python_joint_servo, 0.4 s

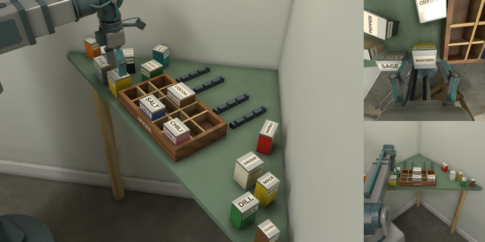R joints -43 93 33 48 0 -93 2, 447 367 97, 0 0 -100, 66 -75 0, 72. Torso joints 630. Camera 782 -543 711, -11 74 -66, 99 14 0
arm.servo_j([-0.746, 1.617, 0.033, 0.048, 0.000, -1.616, 0.029])
arm.gripper.move(0.072)
torso.move(0.630)

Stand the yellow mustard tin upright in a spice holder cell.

arm.servo_j([-0.744, 1.594, 0.033, 0.049, 0.001, -1.592, 0.030])
